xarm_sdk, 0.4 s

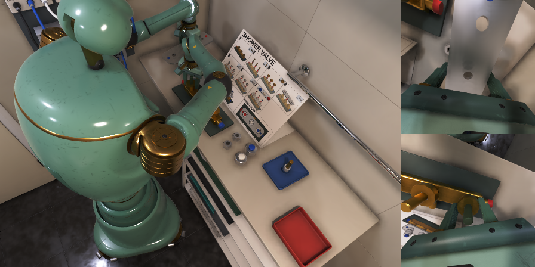R 493 97 870, 0 0 -100, -32 95 0, 47. L 615 251 908, 0 0 -100, 0 100 0, 84. Base. Camera -110 -510 1762, 42 36 -84, 71 -70 6
right.set_servo_cartesian([493.1, 97.1, 869.7, -179.9, -0.3, -161.1])
right.set_gripper_position(363)
left.set_servo_cartesian([615.0, 251.1, 908.1, 179.7, 0.1, 179.9])
left.set_gripper_position(645)
base.move(0.0, 0.0, 0.0)

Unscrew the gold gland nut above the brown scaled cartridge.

right.set_servo_cartesian([493.7, 97.2, 873.1, -179.9, -0.2, -156.2])
right.set_gripper_position(287)
left.set_servo_cartesian([614.7, 251.1, 909.0, 179.7, 0.1, 179.9])
left.set_gripper_position(567)
